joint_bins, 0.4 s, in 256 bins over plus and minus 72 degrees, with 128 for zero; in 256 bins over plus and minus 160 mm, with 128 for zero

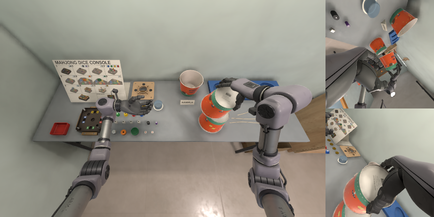R joints 25 28 123 45 -93 -1, 539 -296 1119, 18 9 -98, 88 44 20, 96, tips 15 -17 120, 26 109 122, 5 110 123, -16 110 119, -40 101 104. L joints 28 8 56 -83 94 -95, 551 82 1073, 0 -80 60, 0 60 80, 44, tips 15 -17 124, 23 -76 126, 5 -77 125, -13 -77 122, -34 -77 109. Torso joints 502. Base. Head 0 62. Camera 224 0 1596, 47 0 -88, 0 -100 0

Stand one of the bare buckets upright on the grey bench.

128 138 118 174 148 95 255 128 130 129 128 126 128 128 127 129 128 128 128 128 127 129 128 128 126 128 128 126 117 128 128 128 128 128 128 128 128 128 128 128 128 128 128 128 128 128 128 128 128 128
